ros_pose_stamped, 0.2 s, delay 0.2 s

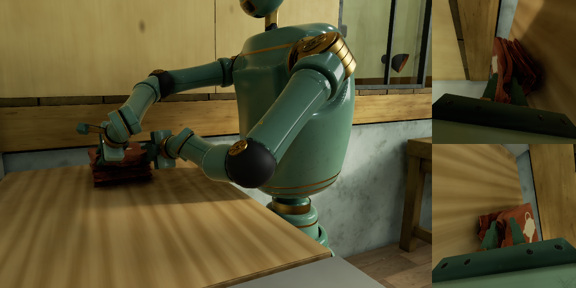R 590 -120 897, 34 -75 -57, 6 -58 81, 26. L 455 -129 895, 44 -86 -26, -4 27 -96, 26. Base. Camera 550 840 1111, -32 -93 -19, -95 32 -1
right_pose: {position: {x: 0.5896, y: -0.1204, z: 0.8968}, orientation: {x: 0.879, y: 0.106, z: 0.142, w: 0.443}}
right_gripper: {position: 0.0256}
left_pose: {position: {x: 0.4553, y: -0.1294, z: 0.8951}, orientation: {x: -0.151, y: 0.781, z: -0.583, w: 0.167}}
left_gripper: {position: 0.0262}
base: {forward: 0.0000, left: 0.0000, turn_left: 0.000}

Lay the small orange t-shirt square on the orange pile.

right_pose: {position: {x: 0.5844, y: -0.0981, z: 0.8996}, orientation: {x: 0.878, y: 0.106, z: 0.142, w: 0.444}}
left_pose: {position: {x: 0.4509, y: -0.1072, z: 0.8980}, orientation: {x: -0.150, y: 0.780, z: -0.584, w: 0.167}}
base: {forward: 0.0001, left: 0.0000, turn_left: 0.000}
